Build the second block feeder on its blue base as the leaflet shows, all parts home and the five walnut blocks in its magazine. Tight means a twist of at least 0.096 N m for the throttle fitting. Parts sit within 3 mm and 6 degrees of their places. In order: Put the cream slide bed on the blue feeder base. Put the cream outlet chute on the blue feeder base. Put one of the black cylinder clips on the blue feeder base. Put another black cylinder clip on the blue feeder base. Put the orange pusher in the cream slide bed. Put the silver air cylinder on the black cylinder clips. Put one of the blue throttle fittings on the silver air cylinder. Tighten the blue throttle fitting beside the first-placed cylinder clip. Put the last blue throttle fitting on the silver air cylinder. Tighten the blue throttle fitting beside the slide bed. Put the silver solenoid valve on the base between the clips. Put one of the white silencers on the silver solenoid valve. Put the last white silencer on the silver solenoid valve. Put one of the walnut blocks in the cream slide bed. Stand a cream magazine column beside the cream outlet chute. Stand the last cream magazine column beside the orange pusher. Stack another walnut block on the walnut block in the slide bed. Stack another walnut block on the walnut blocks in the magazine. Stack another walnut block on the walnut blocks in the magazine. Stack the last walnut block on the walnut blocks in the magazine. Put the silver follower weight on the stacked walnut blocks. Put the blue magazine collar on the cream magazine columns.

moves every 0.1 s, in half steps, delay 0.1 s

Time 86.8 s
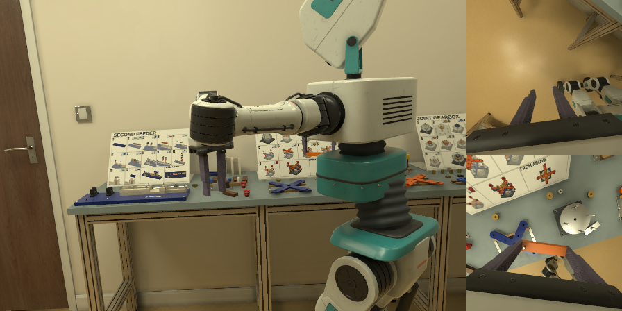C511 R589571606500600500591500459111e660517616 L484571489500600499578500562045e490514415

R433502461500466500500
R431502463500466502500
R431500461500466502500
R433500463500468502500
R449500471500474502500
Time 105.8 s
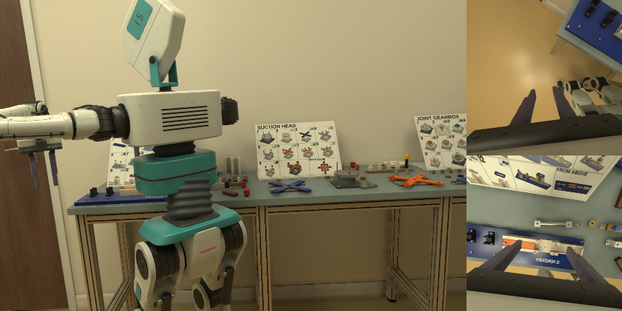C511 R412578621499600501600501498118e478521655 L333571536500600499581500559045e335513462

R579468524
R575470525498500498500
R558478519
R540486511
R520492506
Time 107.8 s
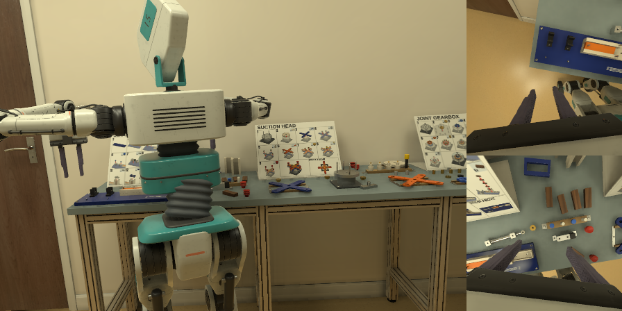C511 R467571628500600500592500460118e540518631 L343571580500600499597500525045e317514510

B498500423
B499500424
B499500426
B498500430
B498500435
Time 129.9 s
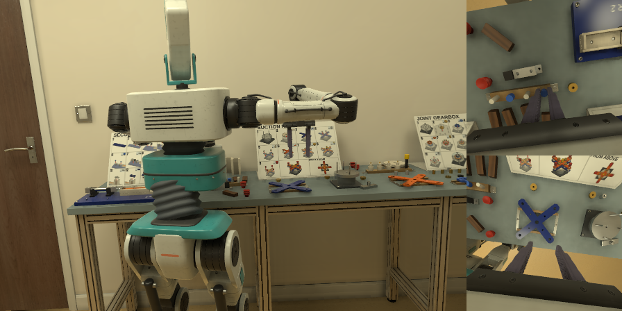C511 R569570597500600500600500498060e593517528 L471601639501600501400501502018e396541632

L496470498
L482446494500496500500
L464428491498490500500e470462507
L442430485498482502500e446446507
L424444482498476502500
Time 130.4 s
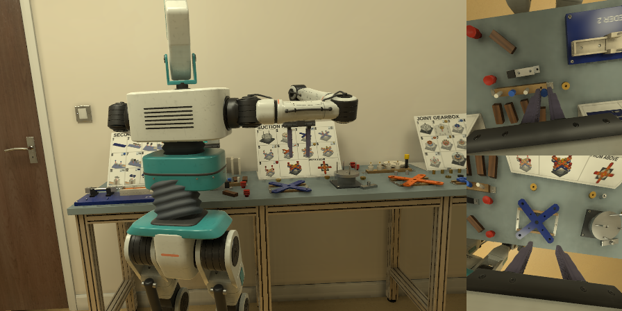C511 R569570597500600500600500498060e593516527 L465588638501600501400501496018e389532634

L412468480498472502500
L406488480498468502500
L402500480498466500500
L400502482498466500500
L400502484498468502500e403486452
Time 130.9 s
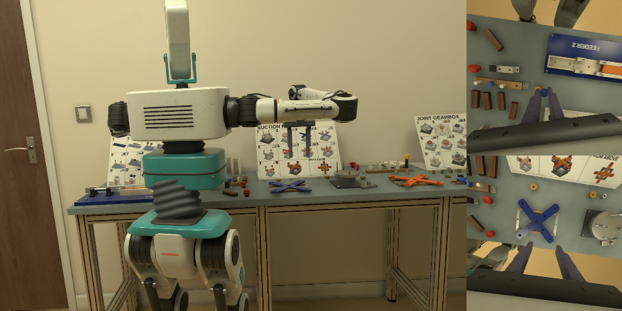C511 R569570597500600500600500498060e593516527 L440582632501600501405501468018e363530626

L400502482498468502500
L402502482498468502500
L402502482498466502500
L400500484500466502500
L400500484500468500500
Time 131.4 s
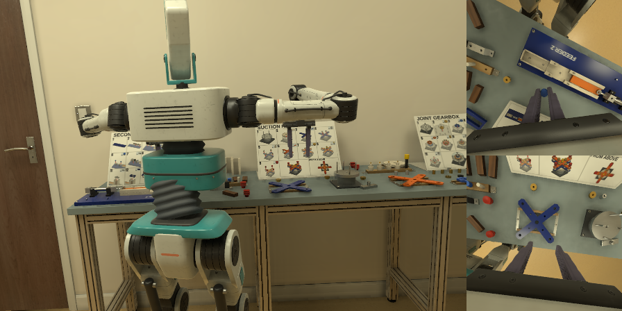C511 R569570597500600500600500498060e593517527 L412583628500600500420501440018e337524606

L400500484500468500500
L400500484498468502500
L400500484498468502500
L400502484500466502500
L400502482500466500500
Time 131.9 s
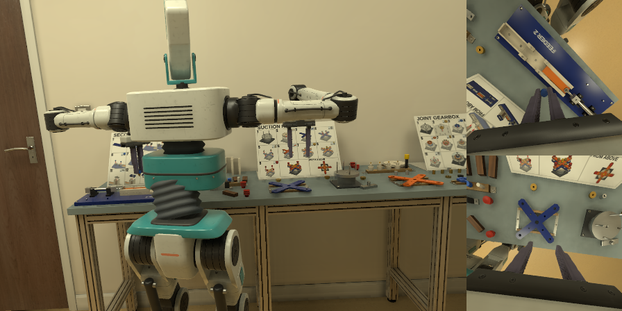C511 R569570597500600500600500498060e593517527 L384583623500600500443500418018e322513576

L402498482500468500500
L402498482500468502500
L400498484500468502500
L400498484500468500500
L402500484500466500500
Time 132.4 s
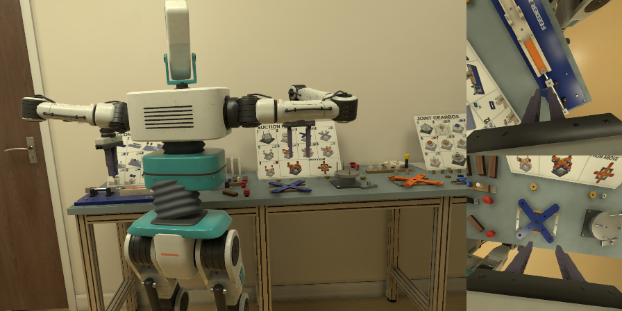C511 R569570597500600500600500498060e593517528 L356582618500600500471500404018e322501551

L402502484500466502500e509486452
L408504484500470502500
L438516489500480502500
L470526495500490502500
L490520498
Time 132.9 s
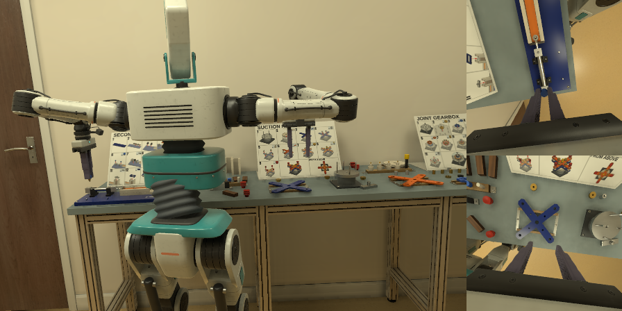C511 R569570597500600500600500498060e593516527 L334585615500600501497501400018e324498543

L498510500
hold
hold
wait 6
L500502500
L498504500
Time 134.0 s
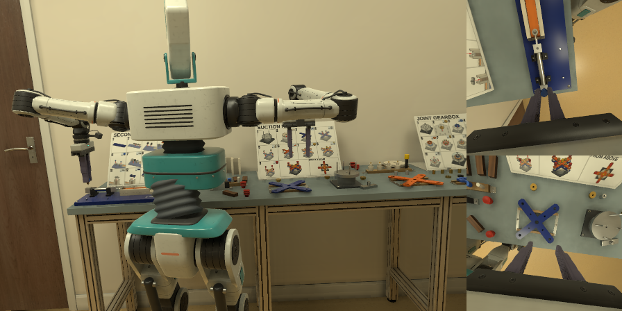C511 R569570597500600500600500498060e593516527 L333587615500600501497501400018e324498543

L498506500
L500508500
L500510500
L500510500
L500508500
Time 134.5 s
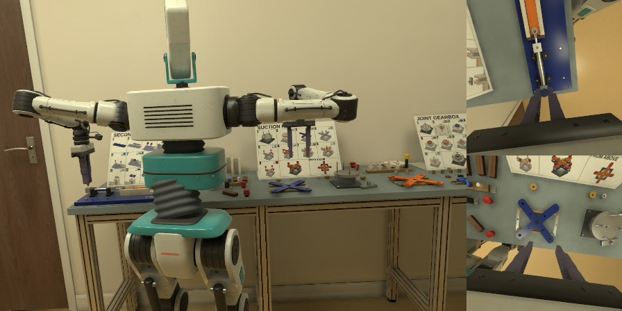C511 R569570597500600500600500498060e593516527 L333589615500600500497500400018e324499544

L500508500
L500508498
L500508498
L500500500
hold
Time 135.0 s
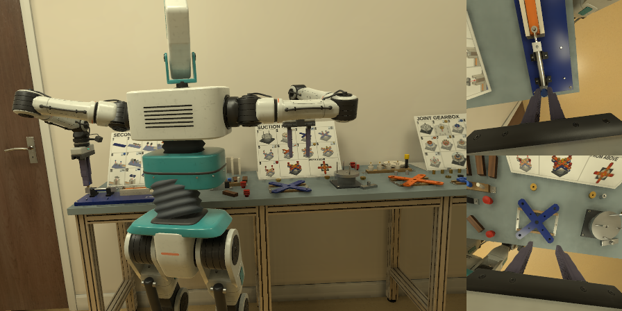C511 R569570597500600500600500498060e593516527 L333591615500600501497501400018e323499545

hold
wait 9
L500502498500512500500
L500504498500528500500
L500504498498552500500
L500506500498576500500
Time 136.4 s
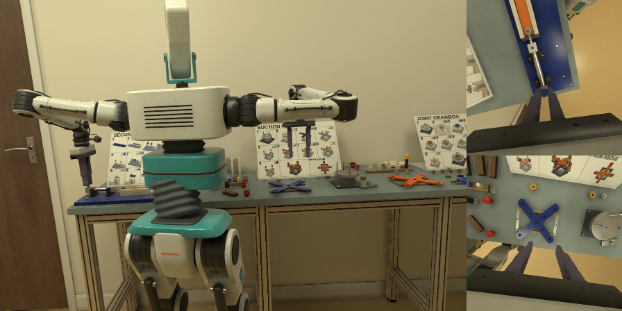C511 R569570597500600500600500498060e593516527 L333591615500600501475500403018e323498545

L500506498500590500500
L500504498500592500500
L500504498498592500500
L500506498500592500500
L500506498500592500500
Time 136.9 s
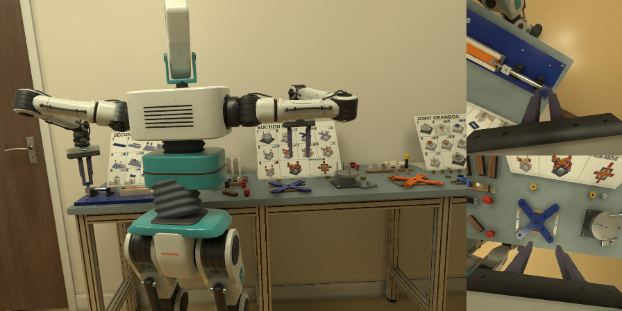C511 R569570597500600500600500498060e593516527 L334591615500600501410501456018e324498545

L500506498498592500500
L500504498498592500500
L500506498500592500500
L500506498500592500500
L500504498500594502500
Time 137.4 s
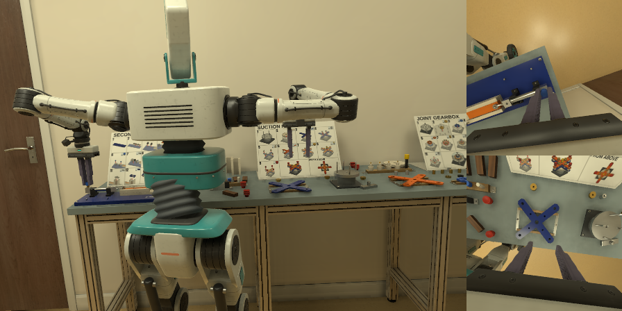C511 R569570597500600500600500498060e593516527 L334591615501600501408501540018e324497545

L498504498500594502500
L498506498498592500500
L498504498498592500500
L498504498500592500500
L498506498500592500500
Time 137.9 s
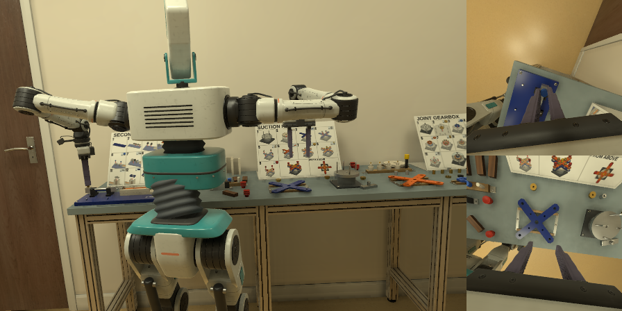C511 R569570597500600500600500498060e593516527 L334591615501600500473500596018e324496545

L498506498500592502500
L498504500500592502500
L498504500500592500500
L498506500500592500500
L498506500500592502500
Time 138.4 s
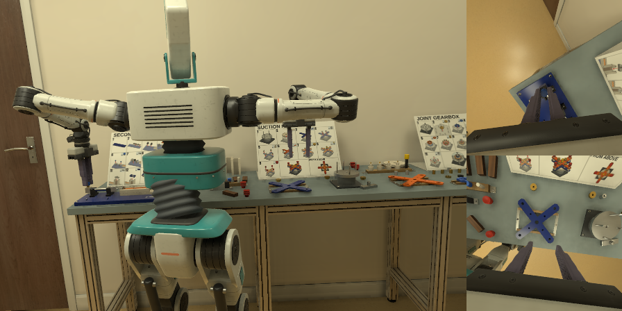C511 R569570597500600500600500498060e593516527 L334591614500600500556500583018e324496546

L498504500500592502500
L498504500500592500500
L500506500500568500500
L500506500500536502500
L500504500500516500500
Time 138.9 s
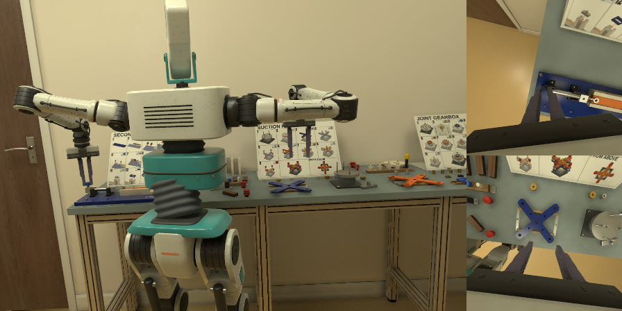C511 R569570597500600500600500498060e593516527 L334591614500600500595500530018e324496546

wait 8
L500502500
L500500500
hold
hold
hold
hold
hold
L500496500
hold
hold
hold
hold
hold
hold
hold
L500498500
L500500500
hold
hold
L500500500500500500505
hold
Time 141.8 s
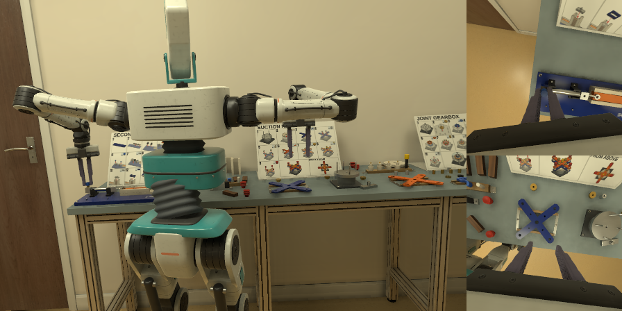C511 R569570597500600500600500498060e593516527 L334591614500600500596500528018e324495546

hold
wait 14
L500500500500500500514
L500500500500500500511
hold
hold
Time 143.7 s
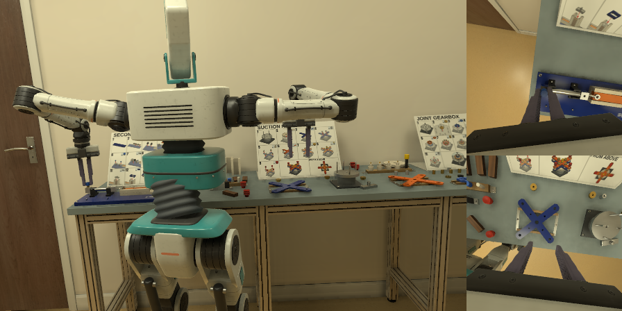C511 R569570597500600500600500498060e593516527 L334591614500600500596500528032e324495546

hold
hold
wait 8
L500500500500486500500
L500500500500462500500
L500500500500444500500
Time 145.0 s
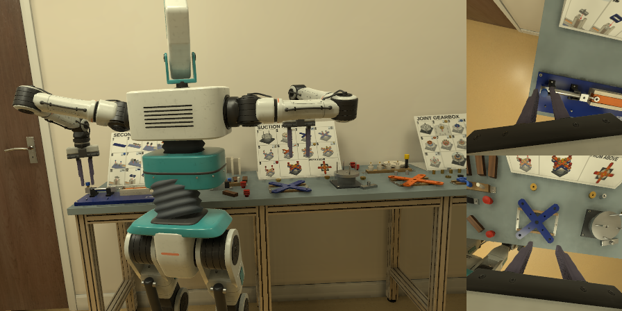C511 R569570597500600500600500498060e593516527 L334591614500600500591500541029e324495546

L500500500500440500500
L500500500500440500500
L500500500500440500500
L500500500500440500500
L500500500500440500500
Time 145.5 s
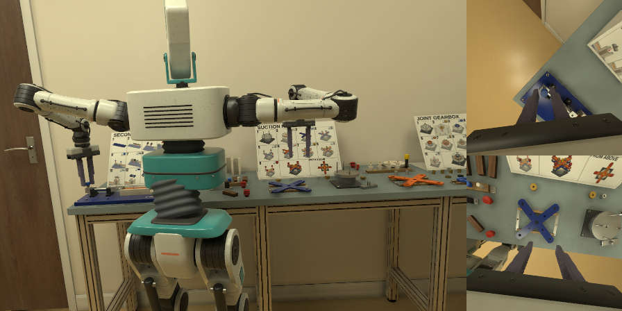C511 R569570597500600500600500498060e593516527 L334591614500600499554500584029e324493547

L500500500500440500500
L500500500500440500500
L500500500500440500500
L500500500500440500500
L500500500502440500500
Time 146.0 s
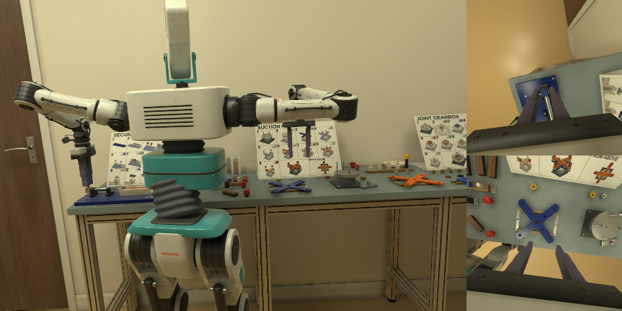C511 R569570597500600500600500498060e593516527 L334591614500600499499501600029e325492547

L500500500502440500500
L500500500500440498500
L500500500500440498500
L500500500500440500500
L500500500500440500500
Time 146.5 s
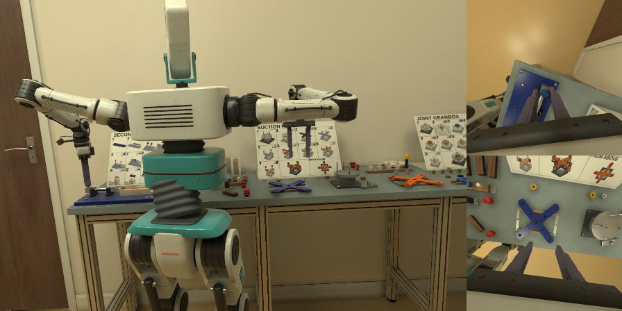C511 R569570597500600500600500498060e593516527 L334591615501600500444500583029e325490548

L500500500500440500500
L500500500500440500500
L502500500500440500500
L500500500500440500500
L500500500500440500500
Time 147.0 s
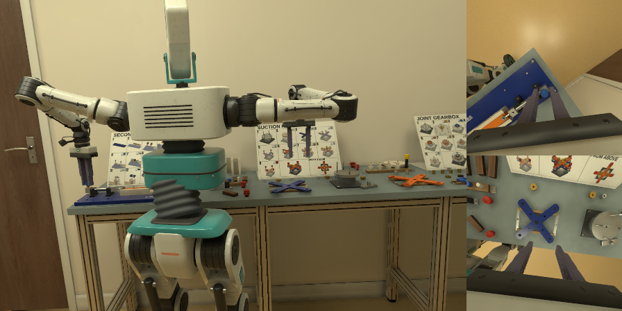C511 R569570597500600500600500498060e593516527 L334591615501600501408500539029e326488549

L500500500500440500500
L500500502500440500500
L498500500500440500500
L498500500500440500500
L500498500500454500500
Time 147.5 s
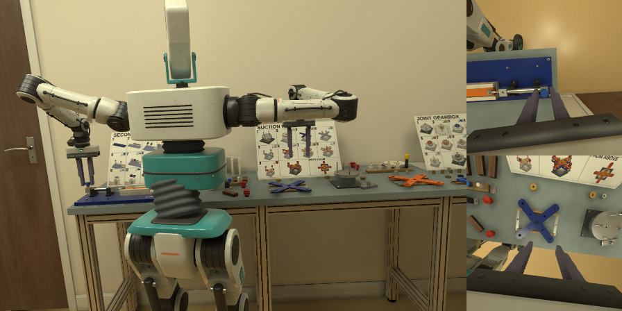C511 R569570597500600500600500498060e593516527 L333591615500600501402500482029e326486550

L502500500500478500500
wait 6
L500500500500500500495
hold
hold
hold
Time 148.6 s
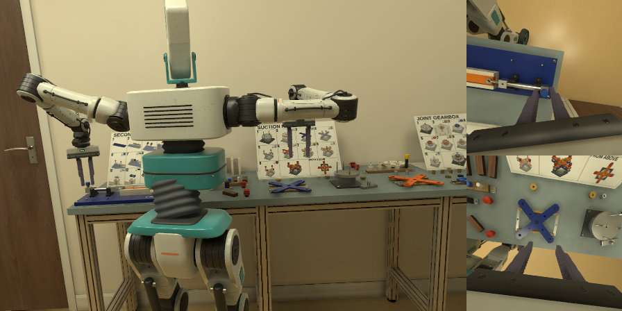C511 R569570597500600500600500498060e593516527 L334591615500600501404500472029e327485551

hold
L500500500500500500495
hold
L500500500500500500495
hold
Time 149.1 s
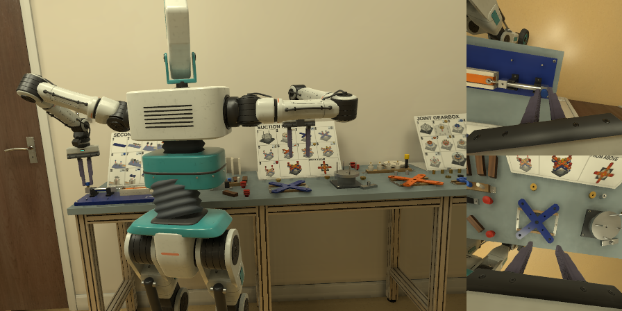C511 R569570597500600500600500498060e593516527 L334591615500600501404500472018e327485551

L500500500500500500495
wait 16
L500500500500508500500
L500500500500520500500
L500500500500528500500
L500500500500530500500
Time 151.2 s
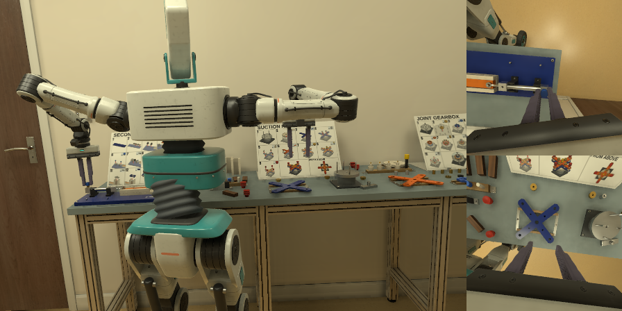C511 R569570597500600500600500498060e593516527 L334591615500600501401500485018e327486550

L500500500500530500500
L500500500500530500500
L500500500500530500500
L500500500500530500500
L500500500500530500500
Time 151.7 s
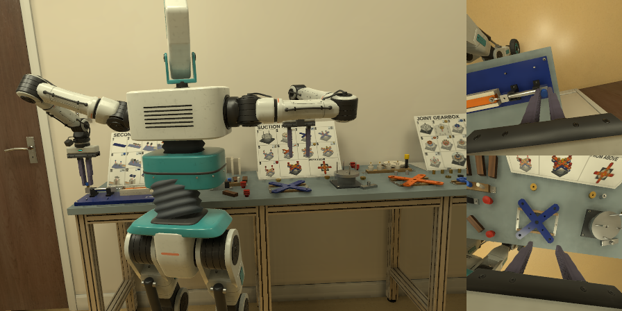C511 R569570597500600500600500498060e593516527 L334591615501600501401500514018e326486550

L500500500500530500500
L500500500500530500500
L500500500500530500500
L500500500500528500500
L500500500500528500500
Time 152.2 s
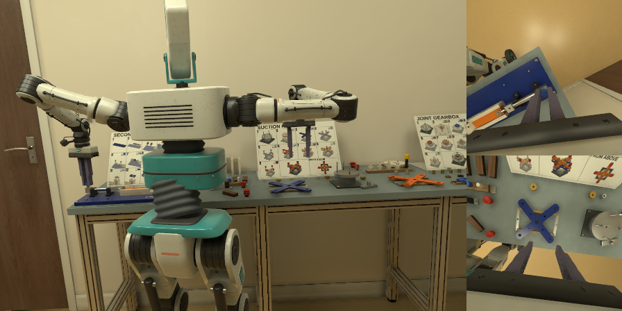C511 R569570597500600500600500498060e593516527 L334591615501600500409500541018e326487550

L500500500500530500500
L500500500500530500500
L500500500500530500500
L500500500500530500500
L500500500500524500500
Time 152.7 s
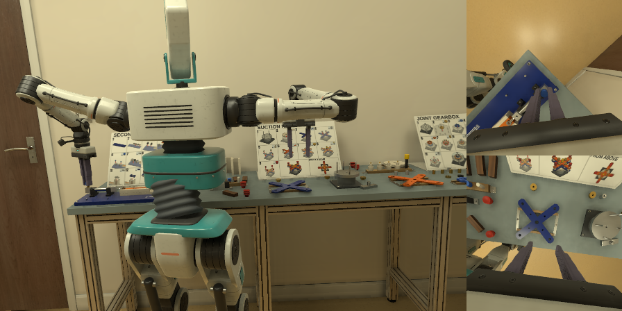C511 R569570597500600500600500498060e593516527 L334591615501600500425500566018e326487550

hold
hold
hold
L500500500500516500500
L500500500500546500500
